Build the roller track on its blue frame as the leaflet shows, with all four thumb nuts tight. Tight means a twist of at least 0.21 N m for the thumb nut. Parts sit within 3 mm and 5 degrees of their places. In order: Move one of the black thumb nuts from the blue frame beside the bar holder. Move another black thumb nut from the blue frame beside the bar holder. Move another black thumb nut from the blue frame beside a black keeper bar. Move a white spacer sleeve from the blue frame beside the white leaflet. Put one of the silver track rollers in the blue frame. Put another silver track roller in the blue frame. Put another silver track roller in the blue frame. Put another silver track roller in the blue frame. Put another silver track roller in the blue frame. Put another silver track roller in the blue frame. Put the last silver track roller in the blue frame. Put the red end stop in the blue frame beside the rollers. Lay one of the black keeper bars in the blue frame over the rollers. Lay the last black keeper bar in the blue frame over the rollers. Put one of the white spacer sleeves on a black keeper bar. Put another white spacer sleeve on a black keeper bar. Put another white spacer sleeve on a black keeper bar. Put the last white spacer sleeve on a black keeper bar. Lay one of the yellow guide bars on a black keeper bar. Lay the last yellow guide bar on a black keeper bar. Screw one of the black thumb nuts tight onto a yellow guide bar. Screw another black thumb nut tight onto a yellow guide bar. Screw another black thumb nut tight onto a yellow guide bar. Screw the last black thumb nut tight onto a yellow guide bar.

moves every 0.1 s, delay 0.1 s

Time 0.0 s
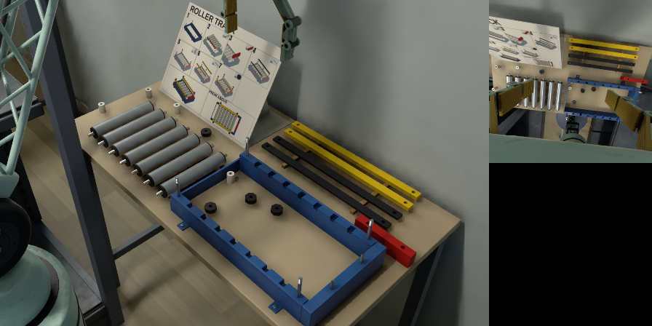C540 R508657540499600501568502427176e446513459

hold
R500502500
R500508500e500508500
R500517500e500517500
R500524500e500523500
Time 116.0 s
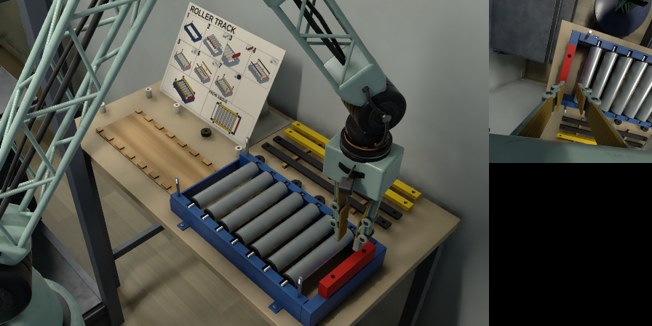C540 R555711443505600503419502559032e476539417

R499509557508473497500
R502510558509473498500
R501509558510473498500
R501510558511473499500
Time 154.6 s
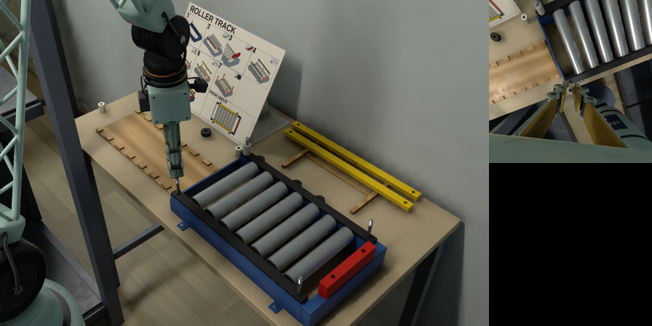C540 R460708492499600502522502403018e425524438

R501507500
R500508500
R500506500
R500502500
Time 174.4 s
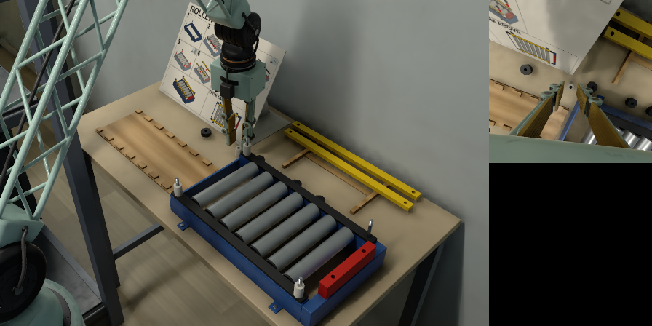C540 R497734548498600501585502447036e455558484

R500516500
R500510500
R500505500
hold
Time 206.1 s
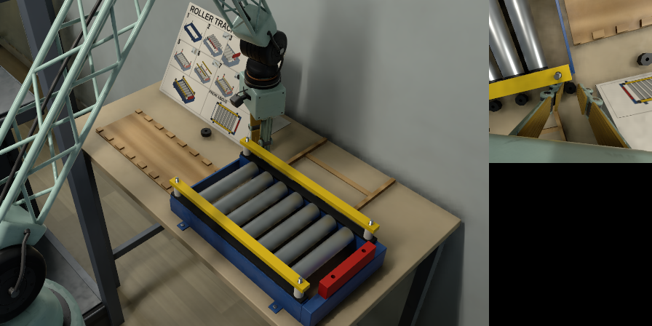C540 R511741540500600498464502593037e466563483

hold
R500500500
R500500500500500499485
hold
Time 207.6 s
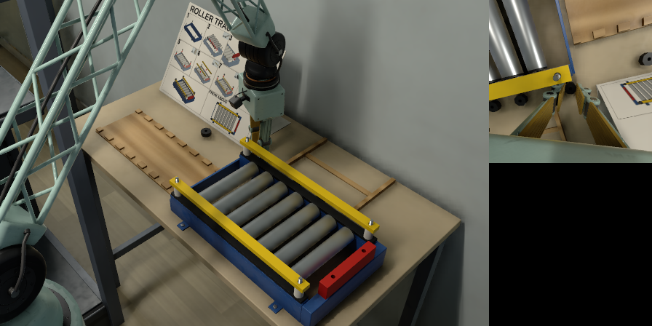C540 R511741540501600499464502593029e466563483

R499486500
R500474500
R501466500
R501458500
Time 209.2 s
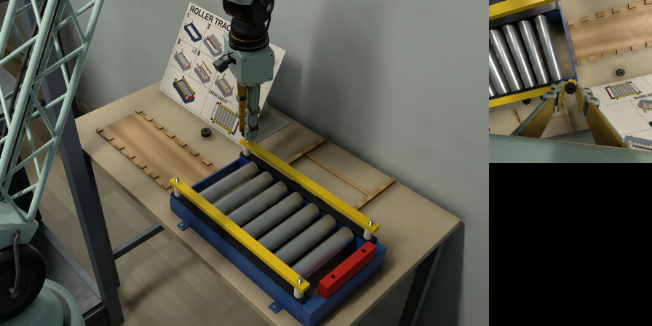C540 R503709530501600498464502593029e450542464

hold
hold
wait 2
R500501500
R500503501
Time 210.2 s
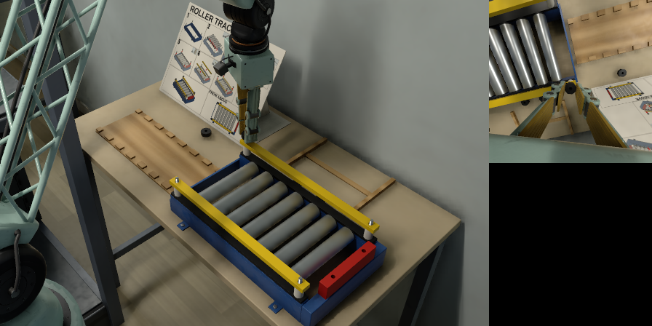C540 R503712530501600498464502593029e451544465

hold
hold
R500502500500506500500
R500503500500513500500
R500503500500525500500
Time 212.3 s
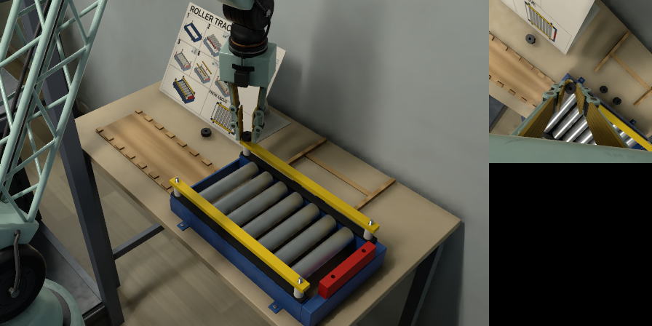C540 R502713530498600500591502458029e451544465

R501503501500542500500
R501503501500542500500
R502503501501541500500
R502503501500541499500
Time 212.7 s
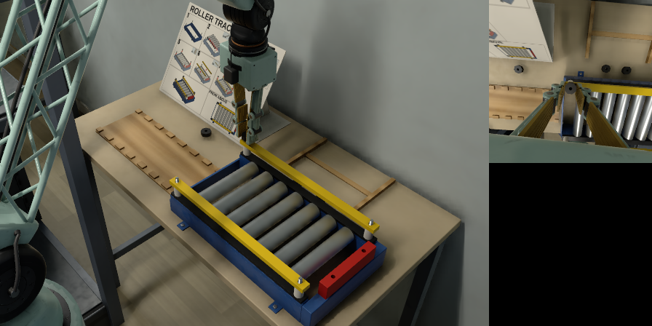C540 R502713530499600501551502414029e452544465

R502503501500541499500
R502503501500542500500
R502503501500542500500
R502503500500542499500
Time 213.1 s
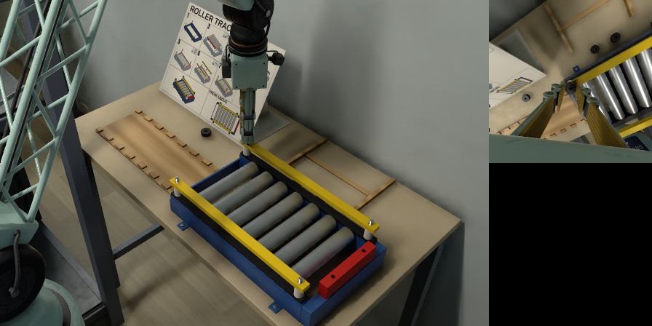C540 R502713530499600502493501400029e452544465

R502503500500542499500
R502503500500541499500
R502503500500541499500
R501503500500542499500
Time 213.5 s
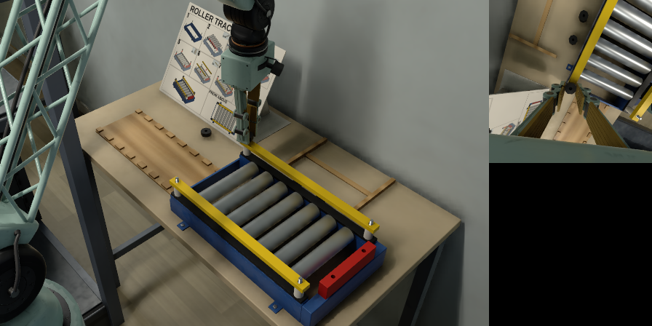C540 R503713531500600502444501417029e452544465

R501503500500542500500
R501503500500542500500
R501503500500542500500
R501503499500542499500
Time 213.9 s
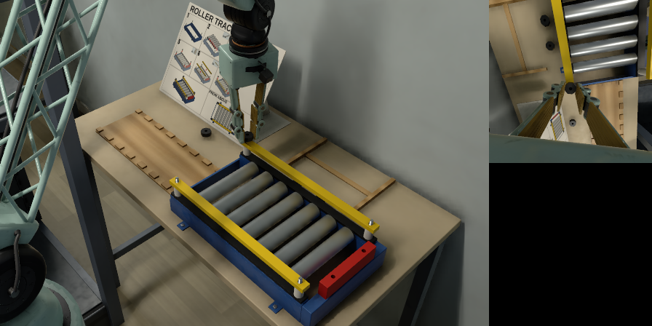C540 R503713530501600501404502471029e452544465

R501503499500542500500
R501503499500540500515
R501503499500529500509
R500503500499515500500
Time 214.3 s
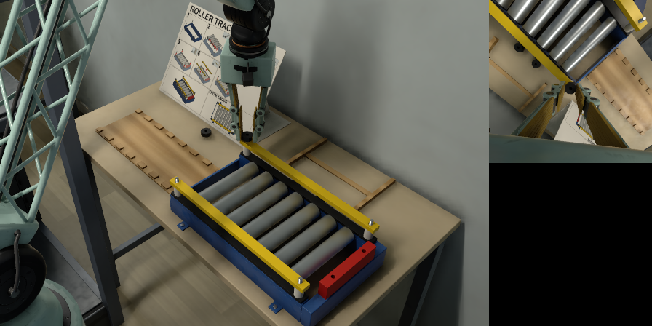C540 R503713530502600500404501529029e452544465

R500502500499506500500
hold
hold
hold
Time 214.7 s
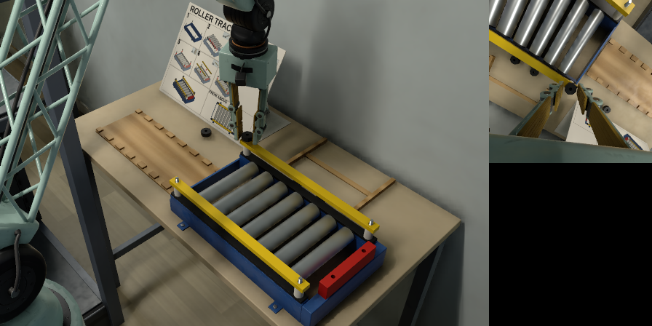C540 R503714530502600499407502537038e452544466

hold
hold
R500500500500483500500
R501500500500466500500
R500500500500458500500
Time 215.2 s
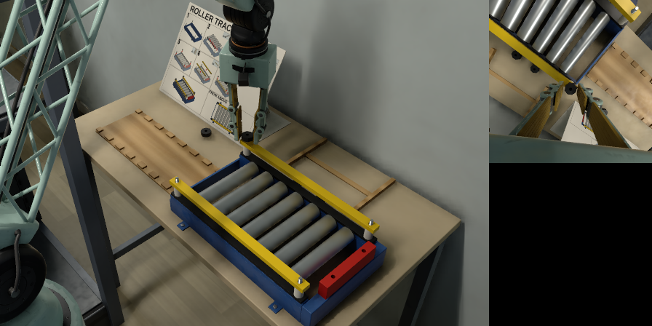C540 R503714530502600500402502522038e452544466

R500500500500457500500
R500500500500458500500
R500500500500458500500
R500500500500459500500
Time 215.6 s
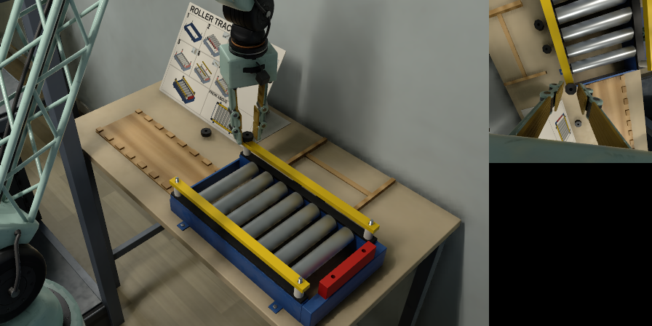C540 R503714530502600501408502461038e452544466

R500500500500459500500
R500500500500458500500
R500500500500458500500
R500500500500458500500
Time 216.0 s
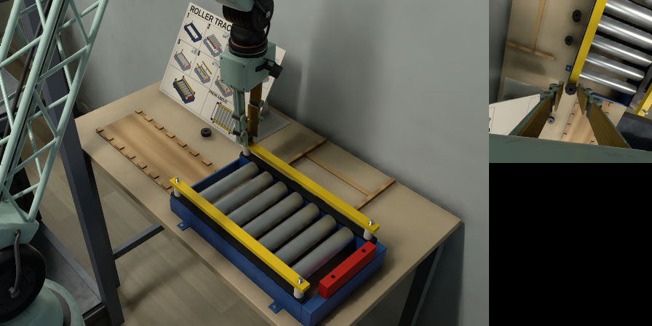C540 R503714530501600502447502415038e452544466

R500500500500458500500
R500500500500459500500
R500500500500459500500
R500500500500458500500
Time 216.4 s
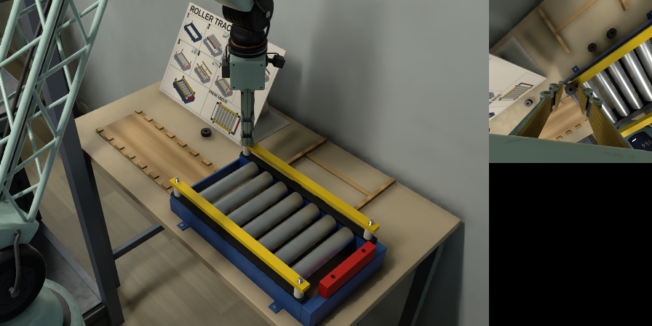C540 R503714531500600502506502400038e452544466

R500500500500458500500
R500500500500458500500
R500500500500458500500
R500500500500458500500
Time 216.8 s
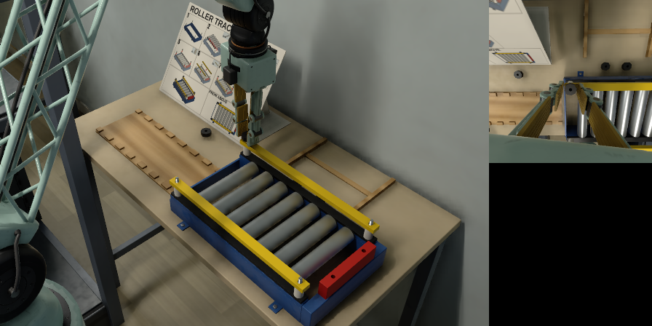C540 R503714531499600501568502427038e452544465

R500499500500459500500
R500499500500459500500
R500500500500458500500
R500500500500458500500
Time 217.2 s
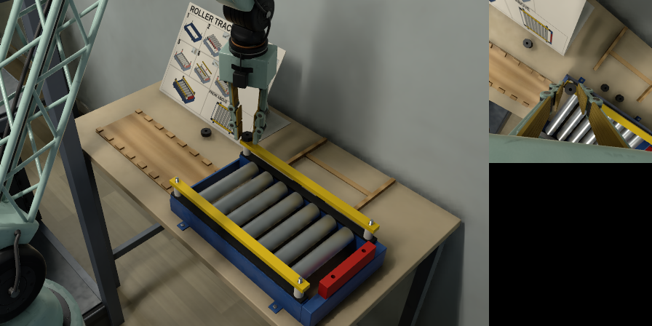C540 R502713531498600501598502480038e452544465

R500500500500459500500
R500500500500458499500
R500500500500458499500
R500500500500458500500
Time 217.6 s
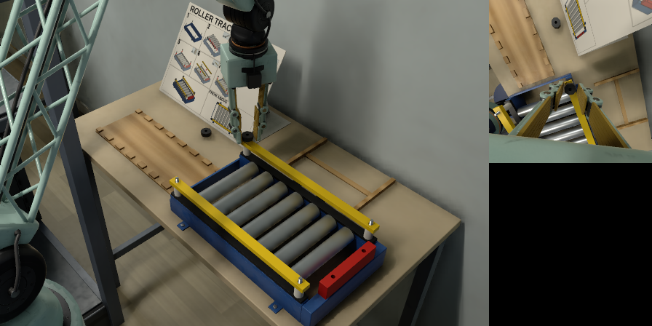C540 R502713530499600500594501533038e452544465

R500500500500459500500
R500500500500459500500
R500500500500458500500
R501500500500458500500
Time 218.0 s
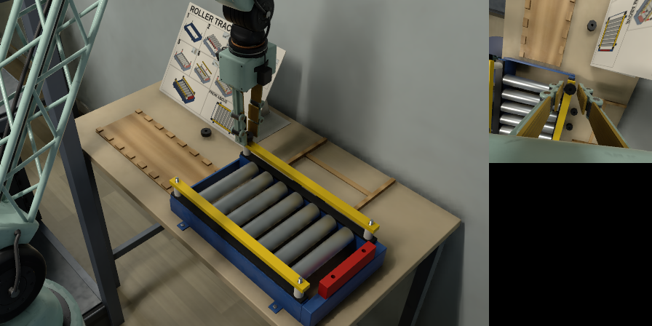C540 R502713530499600499559501581038e452544465

R500500500500459500500
R500499500500459500500
R500499500500458500500
R500500500500458500500
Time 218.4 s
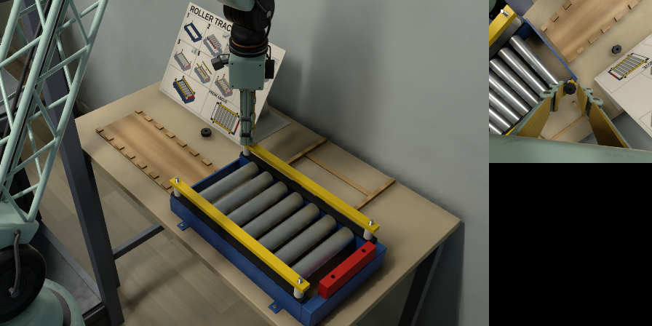C540 R503713530500600498502502600038e452544465

R499501499500458500488
R500501500500467500500
R500500500500481500500
R500500500500492500500
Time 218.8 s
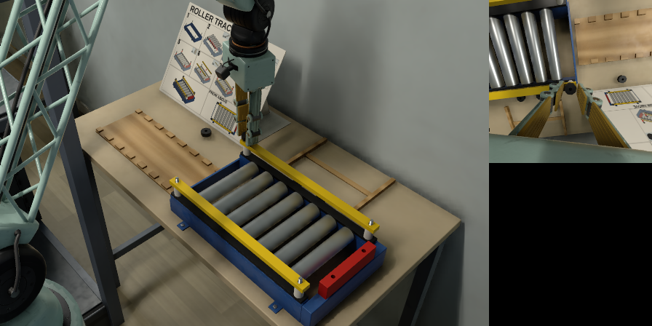C540 R503713530501600499451502587033e452544465

hold
R500500500
R500500500500500500495
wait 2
R500500500500517500500
R500500500500535500500
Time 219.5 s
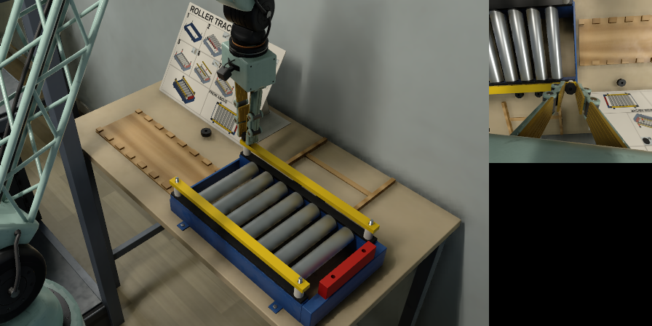C540 R503713530501600499447502585029e452544465

R500500500500543500500
R500500500500542500500
R500500500500541500500
R500500501500541500500
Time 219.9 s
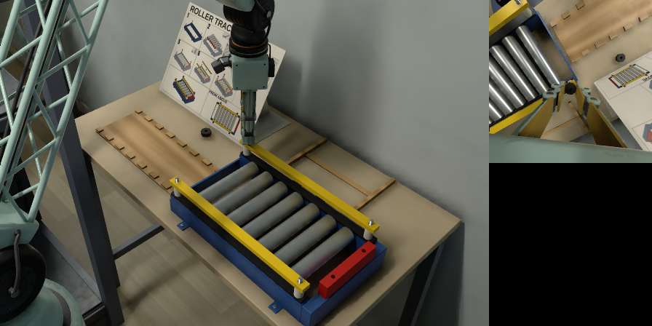C540 R503713530500600498507502600029e452544465

R500500501500542500500
R500500501500542500500
R500500501500542500500
R500500501500542500500
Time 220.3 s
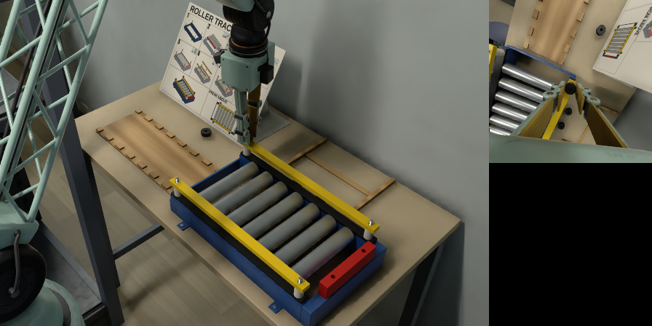C540 R503713530499600499557502582029e452544465

R500500501500542500500
R500500501500542500500
R500500501500542500500
R500500502500541500500
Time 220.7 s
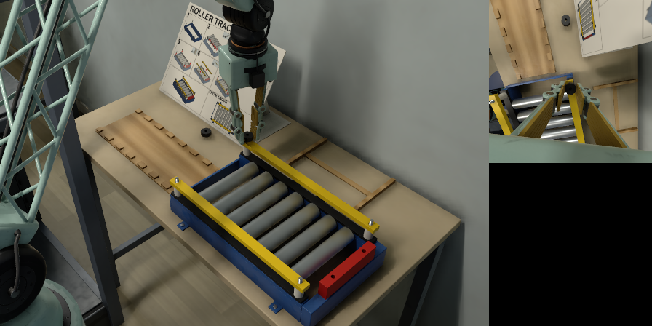C540 R502713530499600499597502526029e451544465

R501500502501541500500
R501500502501542500500
R501499501501542500500
R501499502500542500500
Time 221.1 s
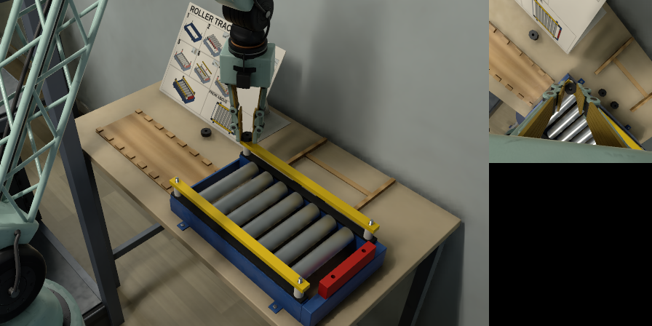C540 R502713530498600500594502466029e452544465

R501499501501542500500
R501499502501542500500
R501500501501542500500
R501500501500542500500
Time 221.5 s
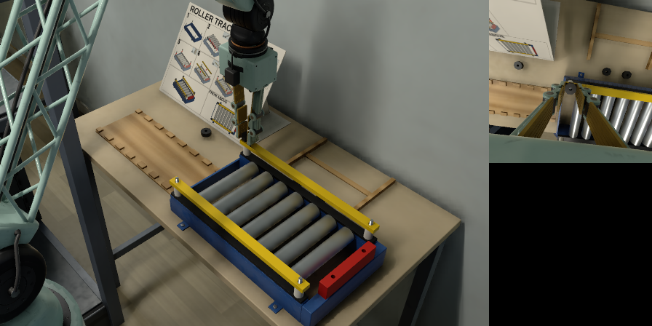C540 R502713530499600501563502423029e452544465

R501500501500542500500
R501500501500542500500
R502500501501542500500
R502500501500542499500
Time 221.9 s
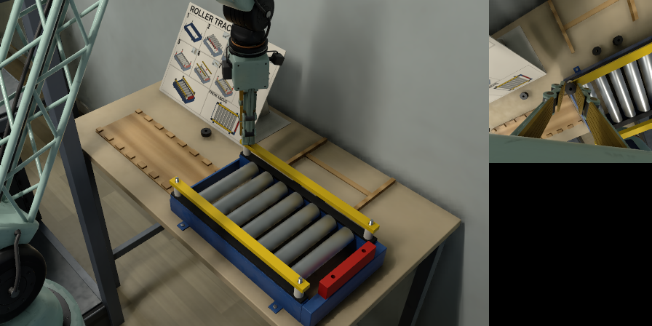C540 R502714530499600501507501400029e452544466

R502500501500542499500
R502500501500542499500
R502500500501541500500
R502500500501542500500
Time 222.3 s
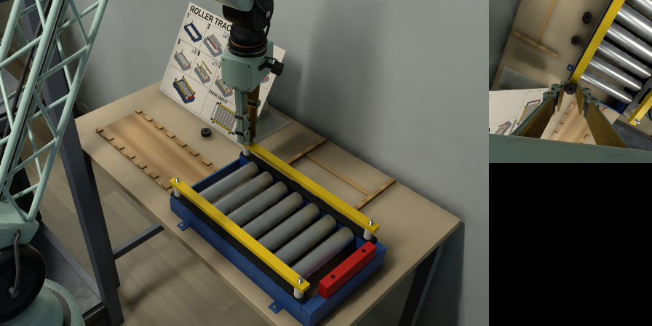C540 R503714530501600501448501415029e452544466

R502500500501542499500
R502500500500542499500
R502500500500542500500
R501500500500541500500
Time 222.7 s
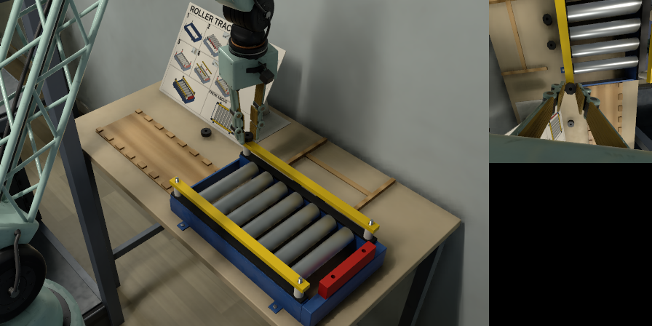C540 R503714530501600501405502468029e452544465

R501500500500541499500
R501500499500542499514
R501500499500533500509
R501500499500519500500
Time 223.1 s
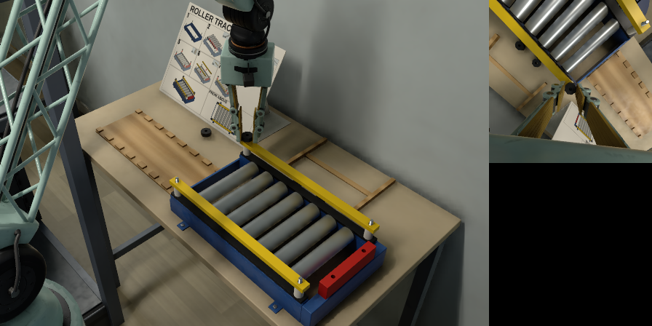C540 R503714530502600500404502527029e452544465

R501500499500508500500
R500500500
hold
hold
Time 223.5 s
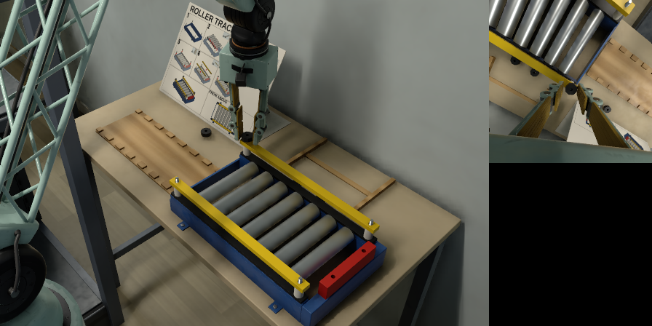C540 R503714530502600500407502538038e452544465

R500500500500500500500
hold
hold
R500500500500483500500
R500500500500466500500
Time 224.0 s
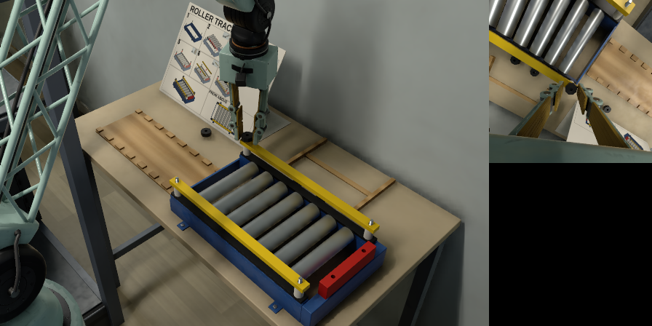C540 R503714530502600500405502530038e452544465

R500500500500458500500
R499500500500458500500
R500500500500458500500
R500500500500458500500
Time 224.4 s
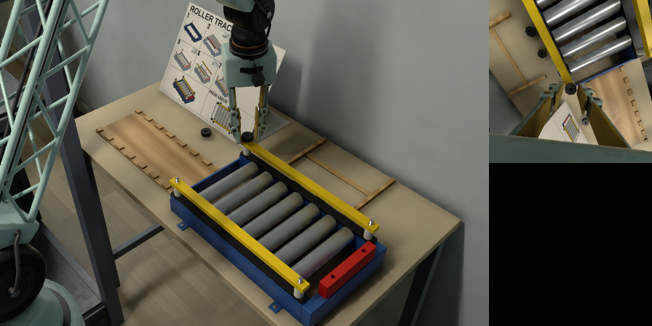C540 R503714530501600501405502469038e452544465

R500500500500458500500
R499500500500458500500
R500500500500458500500
R500500500500458500500
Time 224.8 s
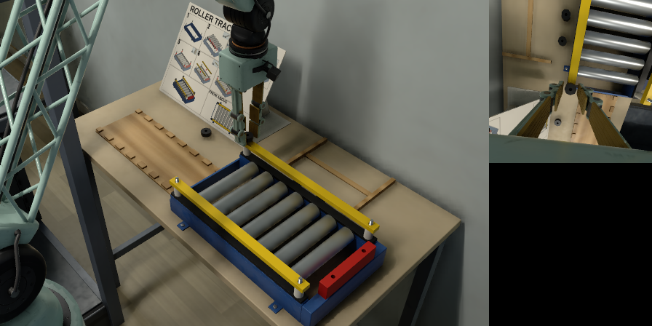C540 R503714530501600502441502420038e452544465

R500500500500459500500
R500499500500459500500
R500499500500458500500
R500500500500458500500
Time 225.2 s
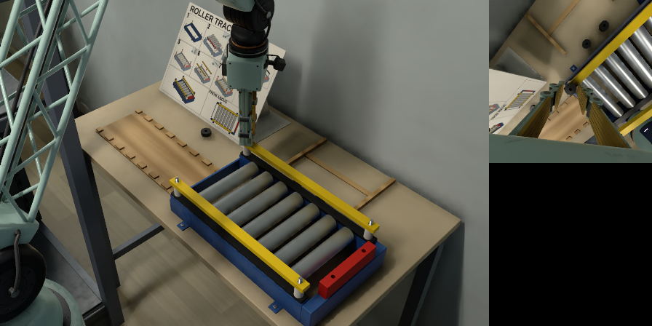C540 R503713530500600502490502401038e452544465

R500500500500458500500
R500500500500459500500
R500500500500459500500
R500501500500458500500
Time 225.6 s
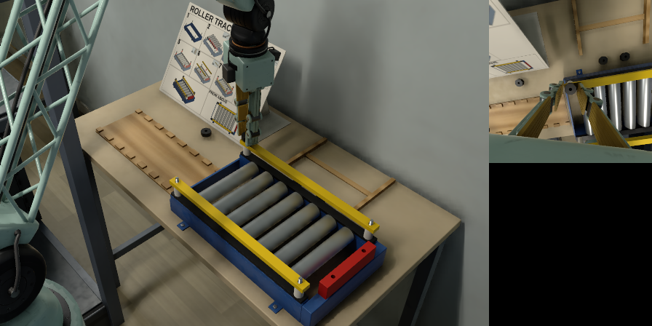C540 R503713530499600501555502417038e452544465

R500501500500458500500
R500500500500458500500
R500500500500459500500
R500500500500458500500
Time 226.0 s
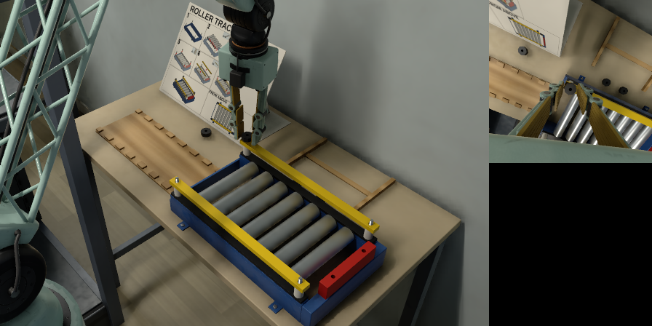C540 R503714530498600501590502457038e452544466

R500500500500459500500
R500500500500459500500
R500500500500458500500
R500500500500458500500
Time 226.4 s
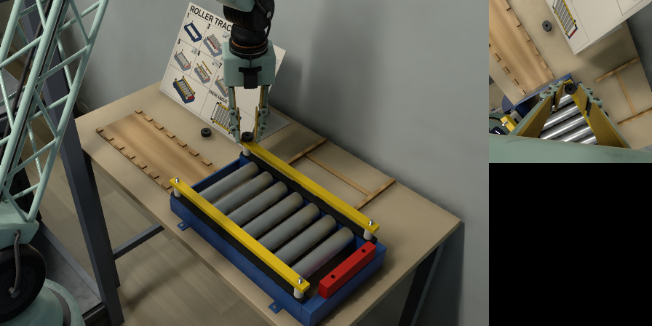C540 R502714530498600499599502517038e452544466

R500500500500458500500
R500500500500458500500
R500500500500458500500
R500500500500459500500
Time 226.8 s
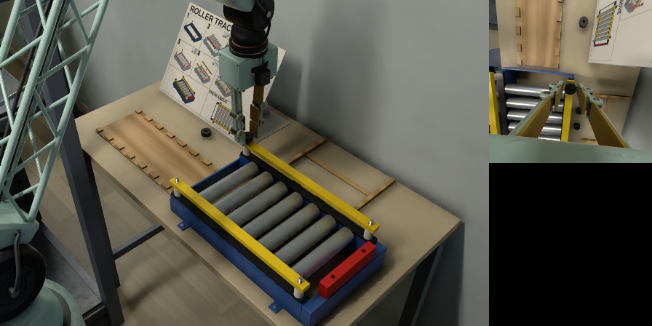C540 R502714530499600498565502576038e452544466

R500500500500459500500
R500500500500458500500
R500500500501458500500
R500500500501458500500
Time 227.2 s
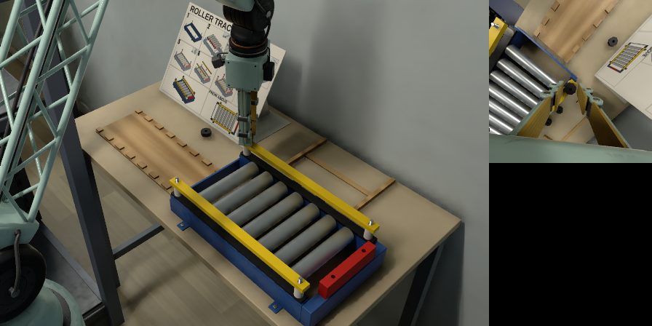C540 R502714530500600498509502600038e452544466

R501500500500459500500
R501500500500459500487
R500500500500467500500
R500500500500481500500
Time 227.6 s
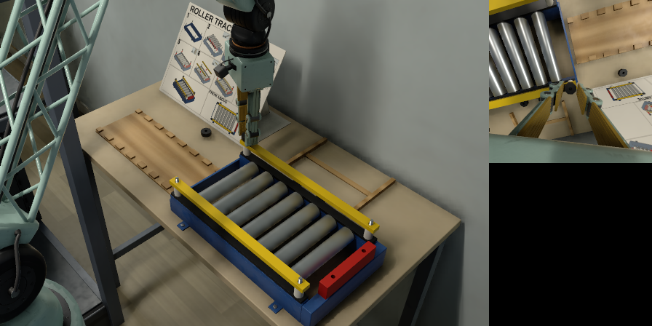C540 R503714530501600499454501589029e452544465

R500500500500492500500
hold
R500500500500500500495
hold
hold
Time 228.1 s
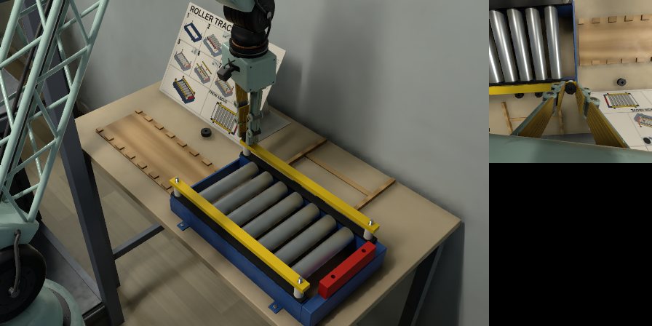C540 R503714530501600499448501585029e452544465

R500500500500511500500
R500500500500527500500
R500500500500538500500
R500500500500542500500
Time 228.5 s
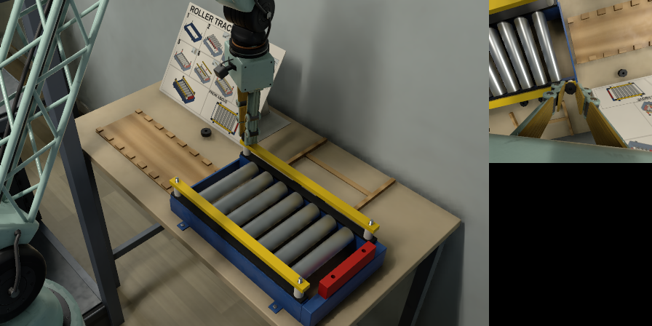C540 R503714530501600499478501598029e452544465

R500500500500542500500
R500500501500542500500
R500500501500542500500
R500500501500542500500
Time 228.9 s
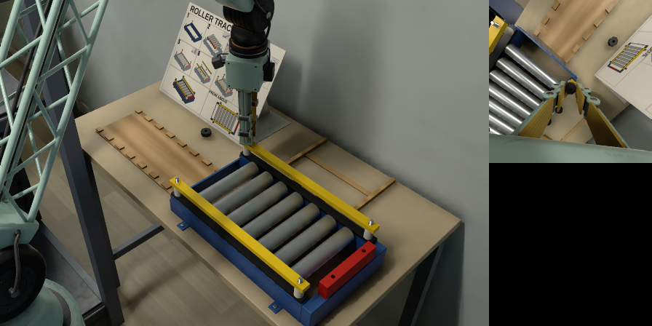C540 R503714530500600498539501592029e452544465

R500501501500542500500
R500500501500542500500
R500500502500542500500
R500500502501542500500
